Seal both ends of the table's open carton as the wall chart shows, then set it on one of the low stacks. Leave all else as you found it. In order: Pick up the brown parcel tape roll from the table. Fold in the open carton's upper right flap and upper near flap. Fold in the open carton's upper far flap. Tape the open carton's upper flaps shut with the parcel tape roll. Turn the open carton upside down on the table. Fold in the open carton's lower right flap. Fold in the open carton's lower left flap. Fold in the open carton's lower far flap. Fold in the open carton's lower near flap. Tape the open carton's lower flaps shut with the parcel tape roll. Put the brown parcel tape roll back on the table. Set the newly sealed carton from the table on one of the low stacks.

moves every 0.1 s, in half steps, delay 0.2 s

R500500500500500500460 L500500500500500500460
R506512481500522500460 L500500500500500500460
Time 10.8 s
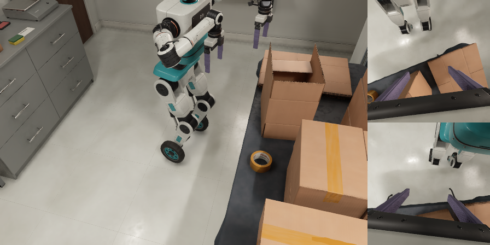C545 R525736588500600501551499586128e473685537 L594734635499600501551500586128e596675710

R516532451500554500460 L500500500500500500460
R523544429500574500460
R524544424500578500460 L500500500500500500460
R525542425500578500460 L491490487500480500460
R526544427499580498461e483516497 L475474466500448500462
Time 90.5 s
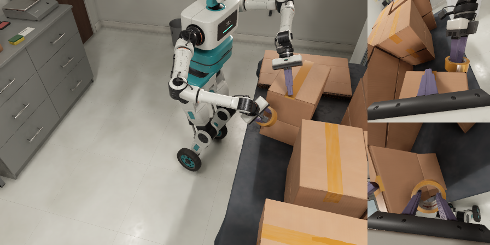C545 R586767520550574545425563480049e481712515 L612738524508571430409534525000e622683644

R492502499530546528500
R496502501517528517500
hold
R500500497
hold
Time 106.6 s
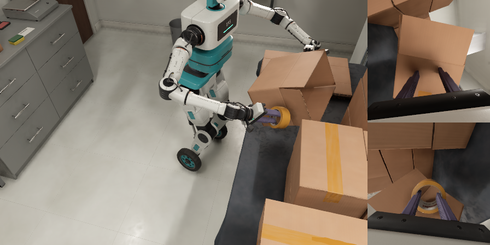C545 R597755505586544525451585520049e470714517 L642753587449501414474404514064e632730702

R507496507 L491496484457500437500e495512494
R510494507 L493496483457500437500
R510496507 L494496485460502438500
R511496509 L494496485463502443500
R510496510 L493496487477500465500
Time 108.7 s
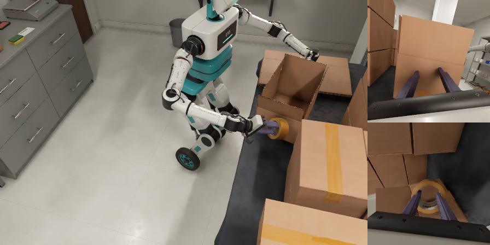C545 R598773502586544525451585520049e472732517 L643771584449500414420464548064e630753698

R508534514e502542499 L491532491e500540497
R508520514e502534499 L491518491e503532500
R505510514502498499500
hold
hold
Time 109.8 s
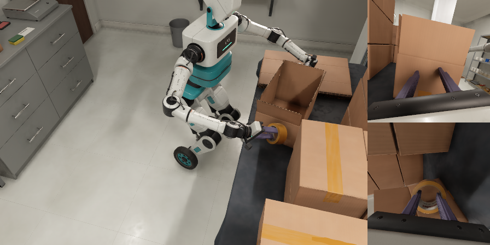C545 R597781501586543526451585520049e471741517 L644778586448499414420465549064e630761700

R450432499517508520500 L516438528521490458540
R447422509522512524500 L512424523527488448539
R454424508529516523500 L512414521527488446500
R467434506538520522500 L513416518528490443500
R484444502546524523500 L510426510527502438500
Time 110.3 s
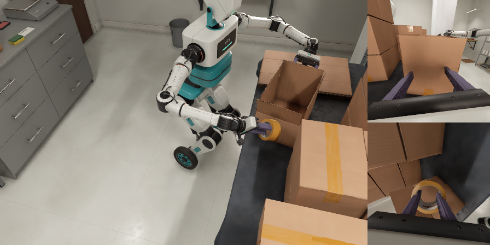C545 R584765499580553526441571537049e463732518 L648762594461531413408488537104e633740716

R495450496552530524500 L504436502528518433500
R501456494554532523500 L503446493528528430500
R500460497554532523500 L505448489529532427500e515426435
R504462499555532525500 L503446488529534427500e508422433
R509468499553534526500 L503446488529534427500e501424433
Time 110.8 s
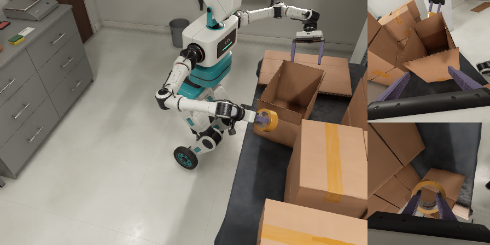C545 R581751498575558532444531577049e468729517 L650744595484569429420534550128e636720708

R512472499550534525500 L505450484530534429500
R512474499548530522500 L504452478531536431500
R508482497531518515500 L497464465535548443500
L492474454539560459500
R503498500 L491484447545564467500
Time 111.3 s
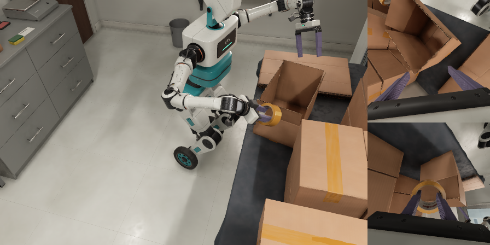C545 R583743498572559538468479593049e476726514 L651729590517586453476550583128e635701687

L490486445545564467500
L491490447544562468500
L493490453538556470500
L497494468523536481500
L499498486
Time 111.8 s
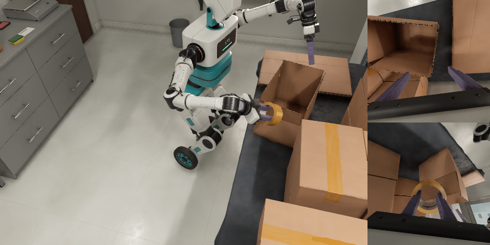C545 R584742498571559538470478593049e476726514 L648726575525595480541509591128e622691657

hold
hold
hold
hold
hold
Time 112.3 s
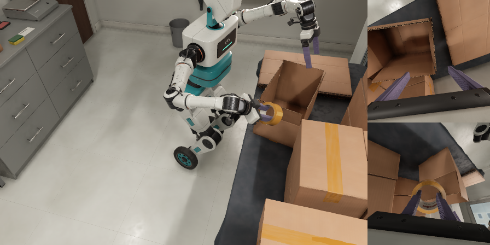C545 R584742498571559538469478593049e476726514 L648725572529594483551500586128e620691654

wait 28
L498506501
L484536509
L470570519500502500500
L462584525
L459582525
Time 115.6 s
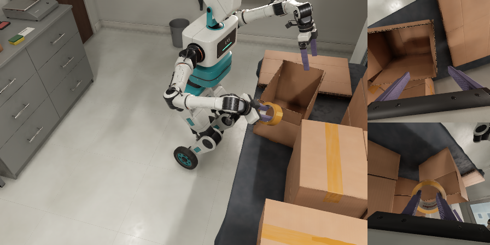C545 R584742498571559538469478593049e476726514 L644733574529594483551500586128e624694658

L451560531501502502500
L443534537
L434514543e507492530
R500500503 L431504545
R510502520500502500500 L431500545
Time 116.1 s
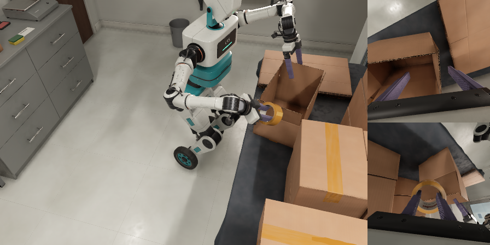C545 R584742498571559538469478593049e476726514 L630747583529594482552500585128e630698667

R521504542 L442498539
R526504550 L495498504
R526504550502502499500 L553498464
R527508547 L580502447
R525510548 L582500446
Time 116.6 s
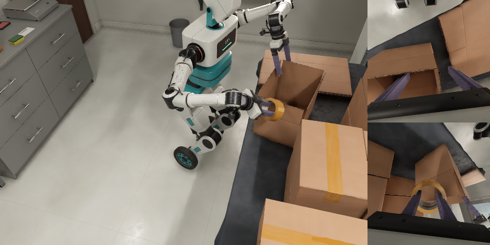C545 R589743508572559537471477593049e475727515 L624747587528594482552500585128e630697669

R525512548 L583498447
R527516547 L577502446
R526520546 L552506442
R526522543499500498500e508498497 L521510440
R525526541 L490516438
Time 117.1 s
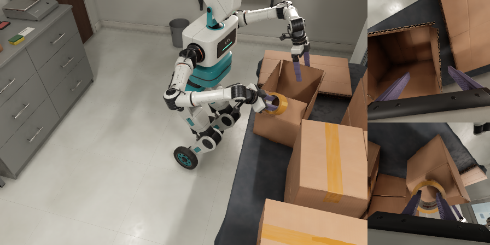C545 R596748521572559537471477593049e476728514 L644748572527595483552500585128e627701658

R523526538 L470520438
R514518522 L463524438
L462524441
L465526444
R498500501 L467528447
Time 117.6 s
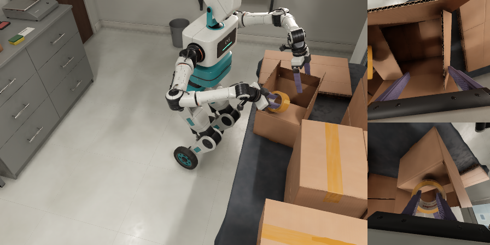C545 R601753529573558536471478593049e478728514 L637753556528595483552500585128e618703642

L471532457
R495496496 L477536465
R470480472500496500500 L486538478
R444464447500490500500 L492538489
R431458436500488500500 L496524495
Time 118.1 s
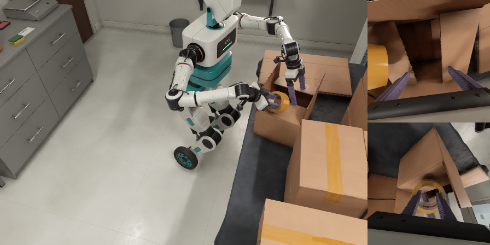C545 R598752526572559537470478593049e476728514 L630763545528595483552500585128e611709632

R432460443498486501500
R431466463491478504500
R433474486481466508500
R436484507474456512500
R438488520468450513500
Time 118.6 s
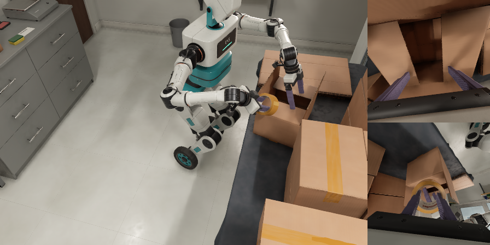C545 R579742514562564546453483587051e474726515 L630766544528594483552500585128e611710632

R437490526463446514500
R441492531466448515500
R448498550478464511500
R457504570489482505500
R471506586503494500500
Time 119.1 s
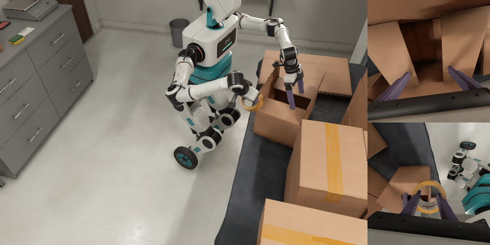C545 R563740523532583546421497561051e478721514 L630766544528594483552500585128e611710632

R491508593516502498500
R522510592536508496500
R545508583553512494500e486514505
R535504549538508497500e496508501
R513498515514504499500
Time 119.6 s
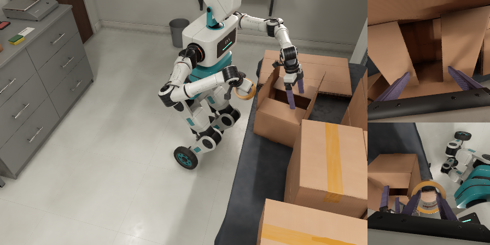C545 R564743547536570562423485562051e470725516 L630766544528594483552500585128e611710632

hold
hold
R529504499505500496500
R557510493508500497500 L500502500
R566514482
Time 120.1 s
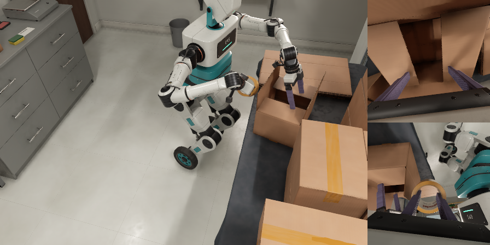C545 R568743548538564566423481562050e472725515 L630765544528594483552500585128e611710632

R563514471503502500500
R559518469
R555524470
R549526472
R544524476 L501492502497498500500
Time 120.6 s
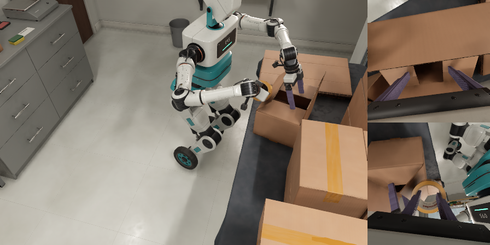C545 R585748542538562569424479561050e489727513 L630766544528594483552500585128e611710632

R540524476 L507456510486488505500
R534524478 L512418516475474510500
R519514489 L514400519471468511500
R505504496 L511406519472468513500
L512430513475460520500
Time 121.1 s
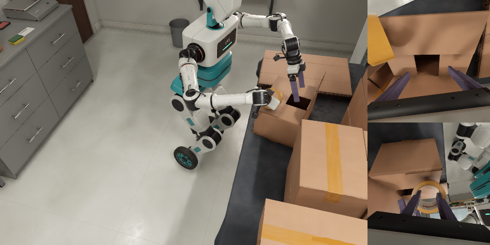C545 R595753536538562569424479561050e498729513 L632751547527592472537517591128e617704640

L514454509478450528500
L515468507478446531500
L515474507476448532500
L516478505477448534500
L516480501479446532500
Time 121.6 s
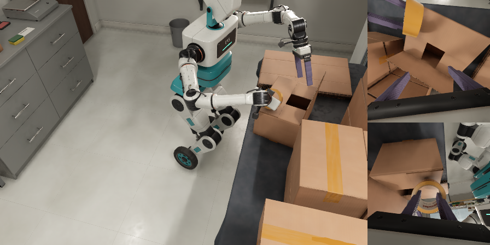C545 R595753536538562568424479561050e498729513 L636737550520590461487541590128e622700648

L516486498479446532500
L518494497476448532500
L520502493475448533500
L520512490476450532500
L517524490480456530500
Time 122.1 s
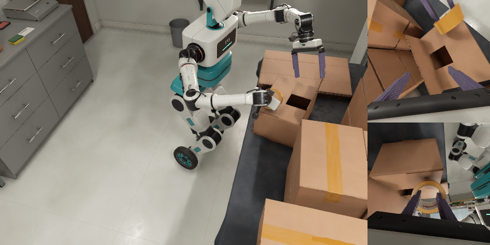C545 R595753536538562568424479562050e498729513 L641734550514586450433545559128e626703654

L514534492483464527500
L508550497491480519500
L500562503501496509500
L484554512507504507500
L465534520509506509500
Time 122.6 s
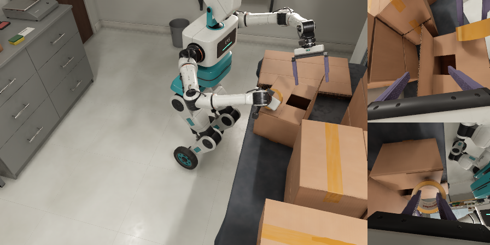C545 R595753536538562568424479562050e498729513 L644745549511582444412534533128e631711658

L447516529513508511500
L435508533517510513500
L433518526522512516500
L442534519526512518500
L466546507524512520500
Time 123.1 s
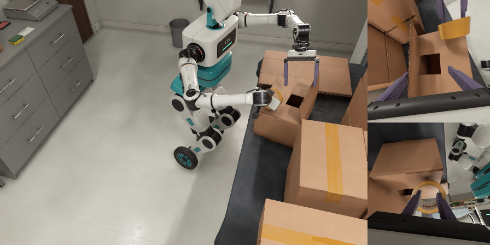C545 R595753536538562568424480562050e498729513 L630751556497589455412520544128e631712658

L489552498518510519500
L504548495512506513500
L509540496507504507500
L508532497
L505524496
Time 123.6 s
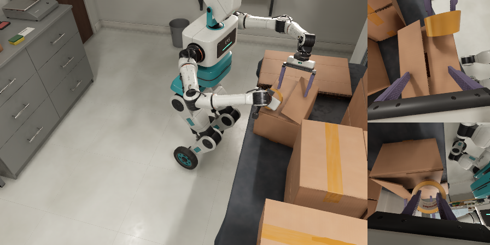C545 R595753536538562568424480562050e498729513 L626764556481594470415500553128e627717649

L503514498
hold
L503514498500500500500
hold
hold
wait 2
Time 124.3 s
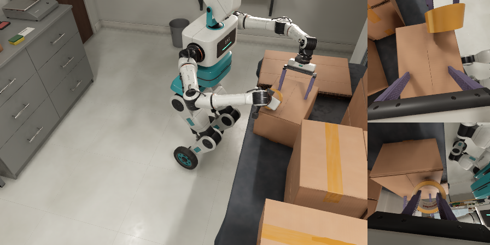C545 R595753536538563568424480562050e498729513 L627765556481593470415500553128e627718649

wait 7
R484484519527506503500
R467464539555512505500
R463456544562516504500
R470458551560514504500
R484468571548506505500
R500478589535498504500
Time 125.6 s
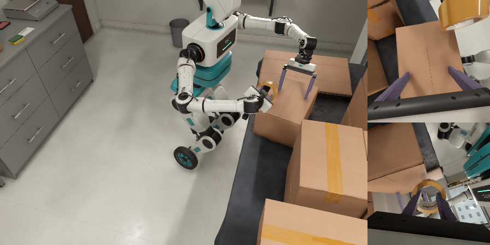C545 R587746546545531584431452554049e485735513 L627765556481593470415500553128e627718649

R517486599531500505500
R529492598531508509500
R541494591533516515500
R555496586535524521500
R561500584536528526500
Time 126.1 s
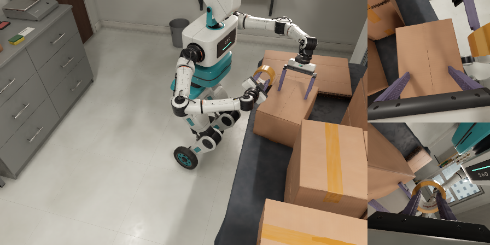C545 R592742573549507587439431540049e483740514 L627765556481593470415500553128e627718648

R563500583536528526500
R566502578534528523500e547514500
R572504572530530520500e564504500
R585510562517532517500
R593516554508534514500
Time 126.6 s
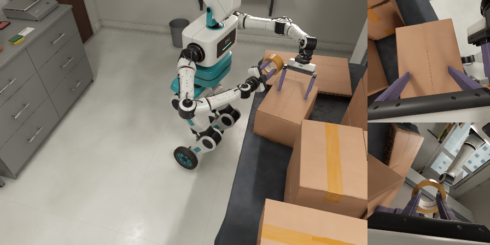C545 R609742595570495571467409526049e494744515 L627765556481593470415500553128e627718648

R594516548505536511500
R589516541504538509500e608546543
R578518523502548506500e597568558
R564520500501560502500e590580576
R552518487500566497500e587582593
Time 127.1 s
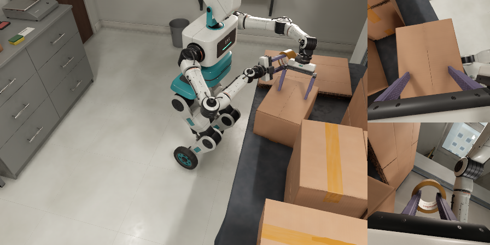C545 R633747608591500541487405529049e522754524 L627765556481593470415500553128e627718648

R549518482500568497500e590572610
R548520480500568497500e588558624
R546524482499566498500e579540630
R539542479499558498500e557528617
R534562478499548498500e533524597
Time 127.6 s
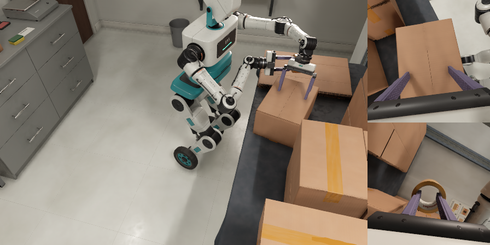C545 R646753604598500480506405531049e545771554 L627765556481593470415500553128e627718648

R525576477499538498500e517522574
R518580480499528498500e507520557
R510572483500518500500e497518537
R502558489500508500500e492516520
R498532494e495508506
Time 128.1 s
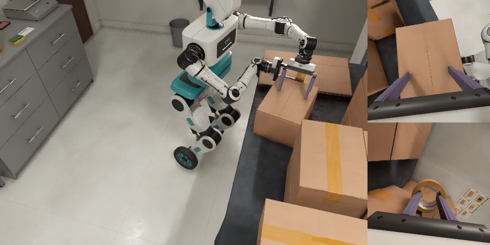C545 R652773598586498449515405528049e549777573 L627765556481593470415500553128e627718648

R499510498500500500500
R502502499
hold
hold
R498500494
R492502486501500502500
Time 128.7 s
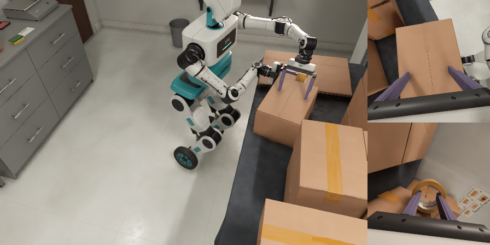C545 R651777598585498448515405528049e548778574 L627765556481593470415500553128e627718649

R493504483
R496502488
R497502492
hold
hold
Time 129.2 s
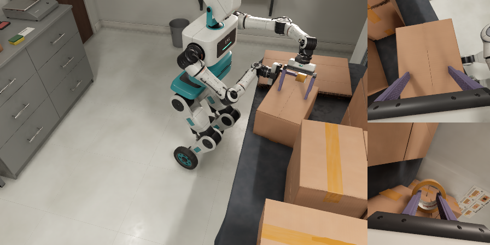C545 R650777596586499449515405527049e546779571 L627765556481593470415500553128e627718649

hold
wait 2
R499502491491502504500
R499502491481502511500
R500498493476502515500
R500500493475502516500
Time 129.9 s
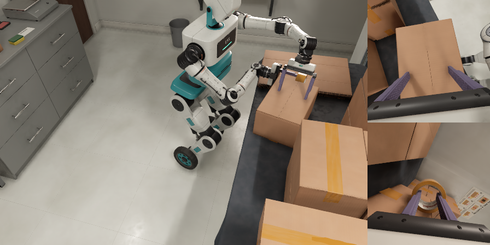C545 R650777596586499449519408534049e547778571 L627765556481593470415500553128e627718648

R500500493473502517500
R499500491473502517500
R497500492481502511500
R500500493
hold
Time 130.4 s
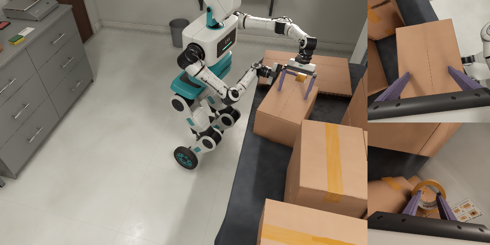C545 R650777596586499449531421553050e548776570 L627765556481593470415500553128e627718649

hold
hold
R502480496481502511500
R504462502464502521500e525468494
R505454506459502525500e531460495
R506456508463500524500
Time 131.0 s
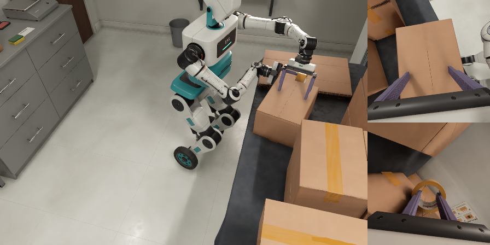C545 R650773596586499448537432563050e551773569 L627765556481593470415500553128e627718649

R504450505483500510500
R499452496506500495500
R493456487519500486500
R490460483523500484500
R486466478524500482500e493498483
